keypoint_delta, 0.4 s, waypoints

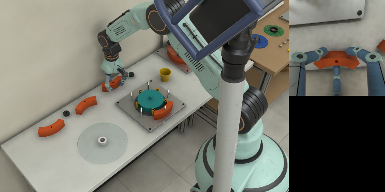R -127 1059 1098, 0 100 0, -99 0 -14, 49, tips 0 -32 147, 28 16 146, -28 16 146. Base. Camera 1932, 0 72 69, 100 -1 0

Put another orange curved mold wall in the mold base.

R500500500475500496526500504t500516499i489493500m507495500 B500500500
